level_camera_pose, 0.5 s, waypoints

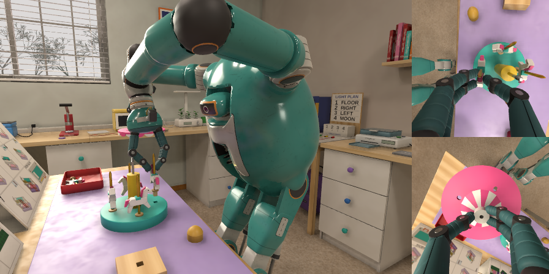R -237 80 873, 0 100 0, 91 0 -41, 18, tips 0 -18 146, 12 17 146, -12 18 146. L -140 169 598, 17 97 -19, -88 7 -47, 6, tips 0 12 145, 12 -9 146, -12 -12 146. Base. Camera 298, 0 16 99, 100 0 0
R441520468500600500591500459018t500500500i500500500m500500500 L465542400517597481412507453006t500500500i500500500m500500500 B500500500

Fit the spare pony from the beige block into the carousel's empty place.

R441520468500600500591500459003t500515495i500489496m500486495 L465547400517597482412507453000t500488494i500508496m500511496
